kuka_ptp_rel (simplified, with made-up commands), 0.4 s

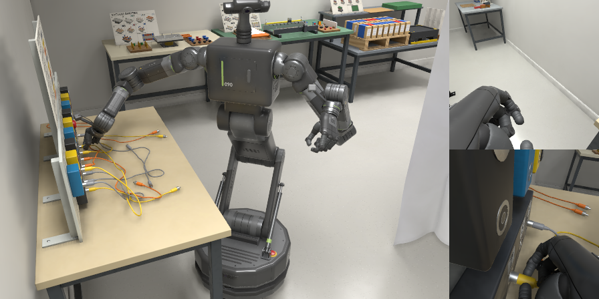R joints 13 70 -30 90 30 -99 166, 327 -647 47, 30 -40 -86, -80 -60 0, 0, tips 15 38 105, 18 61 108, 6 45 62, -10 43 56, -22 42 51. L joints -2 38 35 137 55 -93 52, 363 356 236, 29 -48 -83, -86 -50 -1, 12, tips 17 -28 106, 18 -67 108, 6 -43 74, -10 -40 66, -21 -39 60. Torso joints 329. Base. Camera 1551 502 880, -82 -31 -48, -35 94 -2

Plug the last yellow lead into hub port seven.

R: PTP_REL {A1 0.10, A2 -0.08, A3 -0.03, A4 -0.06, A5 -0.07, A6 -0.06, A7 -0.06}
R: GRIP(0.0)
R: SET_thumb({thumb_x 0.5, thumb_y -0.1, thumb_z 1.1})
R: SET_index({index_x 0.2, index_y -1.2, index_z -2.1})
L: PTP_REL {A1 0.04, A2 0.01, A3 -0.07, A4 -0.09, A5 -0.03, A6 0.04, A7 -0.02}
L: GRIP(11.9)
